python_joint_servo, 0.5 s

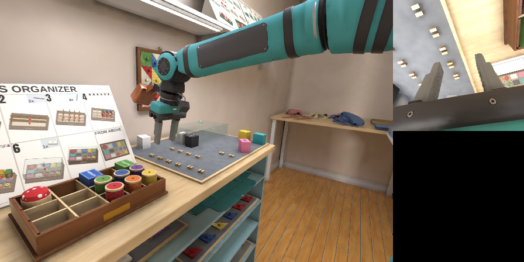R joints 22 -1 101 0 69 4, 640 -239 958, 17 -7 -98, 44 90 1, 51. Camera 365 355 1136, 27 -94 -22, -96 -28 4
arm.servo_j([0.390, -0.016, 1.770, -0.006, 1.202, 0.073])
arm.gripper.move(0.051)

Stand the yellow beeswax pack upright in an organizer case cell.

arm.servo_j([0.606, -0.002, 1.749, 0.024, 1.222, -0.101])
